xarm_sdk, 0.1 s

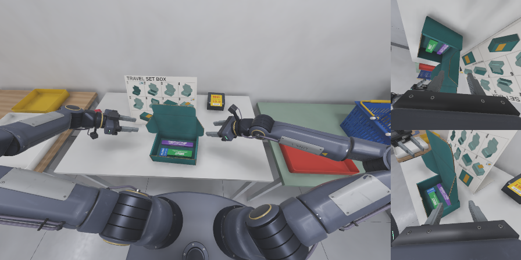R 436 -33 201, 36 71 -61, 89 -46 -1, 61. L 423 339 201, 39 -69 -60, 87 50 -1, 56. Base. Camera 45 8 711, 59 6 -80, 10 -99 0
right.set_servo_cartesian([436.1, -33.2, 200.6, -179.3, -52.4, 62.0])
right.set_gripper_position(474)
left.set_servo_cartesian([422.8, 339.1, 200.8, -179.2, 53.0, 120.5])
left.set_gripper_position(430)
base.move(0.0, 0.0, 0.0)

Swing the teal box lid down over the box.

right.set_servo_cartesian([453.5, -40.3, 191.6, -179.8, -53.7, 71.5])
right.set_gripper_position(426)
left.set_servo_cartesian([439.9, 345.4, 191.8, -179.6, 53.6, 111.7])
